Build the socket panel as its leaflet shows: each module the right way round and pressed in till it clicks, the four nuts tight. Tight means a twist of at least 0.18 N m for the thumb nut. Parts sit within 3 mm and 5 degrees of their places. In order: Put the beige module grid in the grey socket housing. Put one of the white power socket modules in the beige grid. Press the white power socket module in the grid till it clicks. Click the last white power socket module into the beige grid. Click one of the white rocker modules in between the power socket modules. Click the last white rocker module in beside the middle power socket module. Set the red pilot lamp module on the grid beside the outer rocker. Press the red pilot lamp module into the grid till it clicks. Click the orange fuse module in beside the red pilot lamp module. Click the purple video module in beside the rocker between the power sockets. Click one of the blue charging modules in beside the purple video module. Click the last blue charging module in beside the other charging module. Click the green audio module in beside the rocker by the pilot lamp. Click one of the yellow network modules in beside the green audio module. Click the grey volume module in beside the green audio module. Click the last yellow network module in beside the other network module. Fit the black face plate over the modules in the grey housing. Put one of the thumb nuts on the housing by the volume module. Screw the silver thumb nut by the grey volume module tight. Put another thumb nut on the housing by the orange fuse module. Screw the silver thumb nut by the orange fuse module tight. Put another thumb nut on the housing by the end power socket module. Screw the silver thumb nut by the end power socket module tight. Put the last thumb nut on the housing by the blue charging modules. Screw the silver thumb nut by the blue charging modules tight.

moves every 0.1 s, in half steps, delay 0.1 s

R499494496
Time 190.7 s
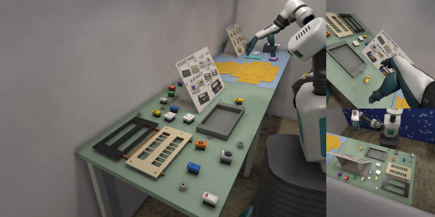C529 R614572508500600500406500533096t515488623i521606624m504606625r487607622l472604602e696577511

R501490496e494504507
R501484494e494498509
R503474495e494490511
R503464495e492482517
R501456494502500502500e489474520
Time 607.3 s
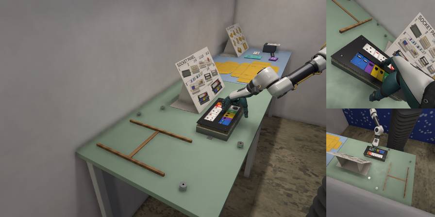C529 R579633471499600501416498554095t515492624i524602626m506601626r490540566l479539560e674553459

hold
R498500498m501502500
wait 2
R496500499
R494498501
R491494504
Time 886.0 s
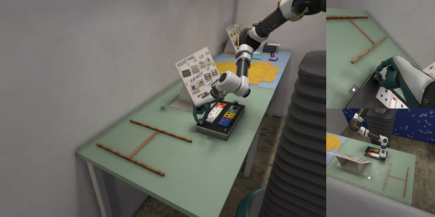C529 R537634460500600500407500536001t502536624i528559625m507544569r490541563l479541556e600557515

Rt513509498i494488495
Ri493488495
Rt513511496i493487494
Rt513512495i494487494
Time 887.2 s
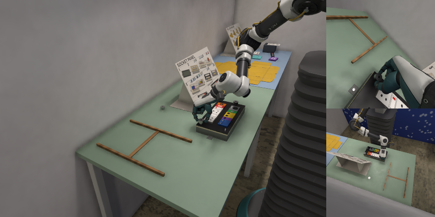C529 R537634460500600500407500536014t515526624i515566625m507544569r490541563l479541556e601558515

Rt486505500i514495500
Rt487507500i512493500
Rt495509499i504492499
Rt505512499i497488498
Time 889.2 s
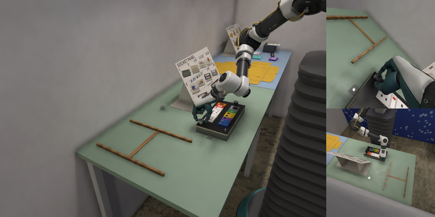C529 R537634460500600500407500536016t515525624i516567625m507544569r490541563l479541556e601558515

Rt486507500i513493500
Rt492508500i508492500
Rt501511499i500490498
Rt509514498i493487496
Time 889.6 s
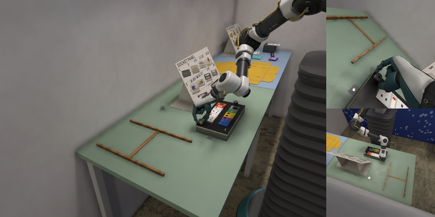C529 R537634460500600500407500536008t500530624i530561626m507544569r490541563l479541556e600557515

Rt512514498i492484495
Rt512508499i493488496
Rt513508499
Rt513508498i493488495
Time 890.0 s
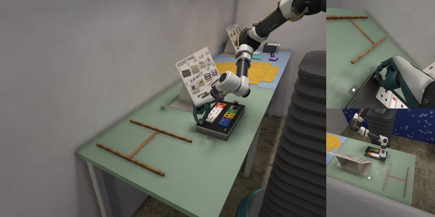C529 R537634460500600500407500536001t503536624i528559626m507544569r490541563l479541556e600557515

Ri494487494
Rt512511496i494486494
Rt512512496i495485494
Rt512513495i495485494
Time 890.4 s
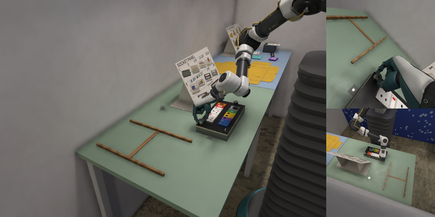C529 R537634460500600500407500536006t508532624i523562626m507544569r490541563l479541556e600557515

hold
Ri498484495
Rt502498500i498501500
Rt500495500i499504500
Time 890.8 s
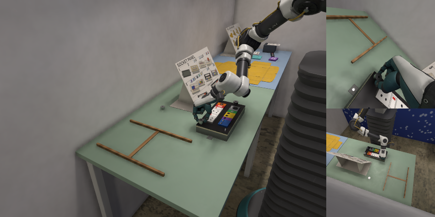C529 R537634460500600500407500536009t515530624i516563626m507544569r490541563l479541556e601557515

Rt499495500i501504500
Rt494497500i505502500
Rt489502500i511499500
Rt486506500i513495500
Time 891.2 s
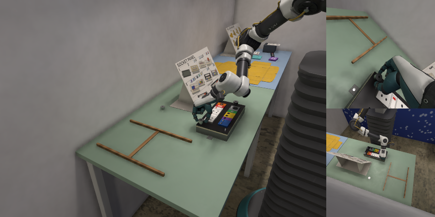C529 R537634460500600500407500536016t514525624i517567626m507544569r490541563l479541556e601558515

Rt489508499i510493499
Rt497509500i503491499
Rt506512499i496488497
Rt511514498i492485495
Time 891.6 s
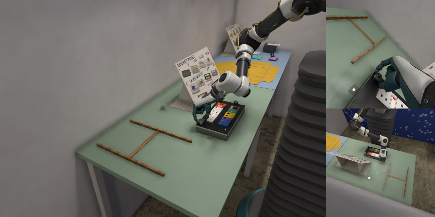C529 R537634460500600500407500536005t500532624i530560625m507544569r490541563l479541556e600557515

Rt512508499i493488496
Rt512508499
Rt512508498i494489495
Rt512510497i494488495
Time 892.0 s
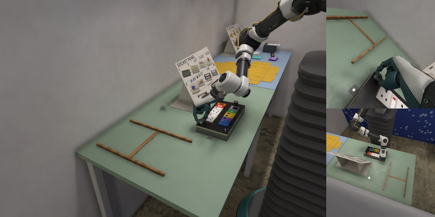C529 R537634460500600500407500536002t504535624i527559626m507544569r490541563l479541556e600557515

Rt512511496i493487494
Rt512512496
Rt512513495i495486494
Rt511515495i496485495
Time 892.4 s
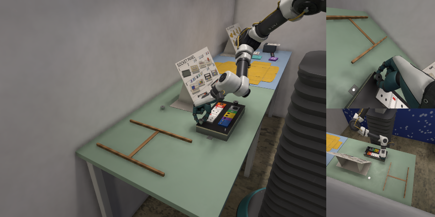C529 R537634460500600500407500536007t509531624i522562626m507544569r490541563l479541556e600557515

hold
R501498496t503499500i497501500
Rt501497500i499504500
Rt500496499i500505499
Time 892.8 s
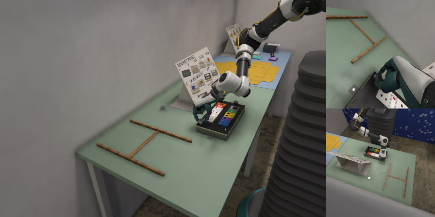C529 R537634460500600500407500536010t515529625i515563626m507544569r490541563l479541556e601558515

Rt497497499i503503499
Rt491500500i509500500
Rt486504500i513496500
Rt486507500i512493500
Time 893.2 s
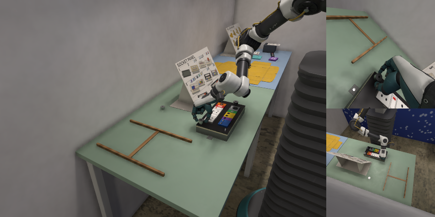C529 R537634460500600500407500536016t512525624i519567625m507544569r490541563l479541556e601558515

Rt493508500i506492500
Rt503511499i498489498
Rt510514498i493486496
Rt511514498i492485495
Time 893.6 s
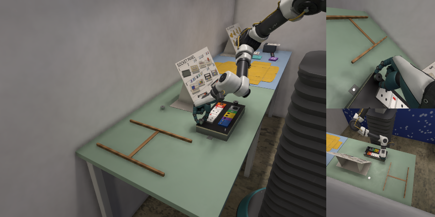C529 R537634460500600500407500536003t501534624i530559625m507544569r490541563l479541556e601558515

Rt512508499i493488496
Rt512509499
Rt513509498i494488495
Rt513511497
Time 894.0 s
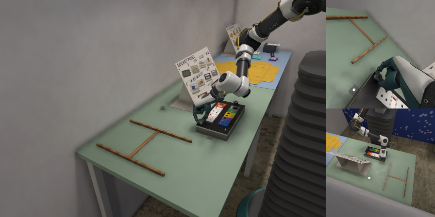C529 R537634460500600500407500536003t504534624i526559626m507544569r490541563l479541556e601558515

Rt513512496i494487494
Rt513513495
Rt512514495i495485494
Rt511515495
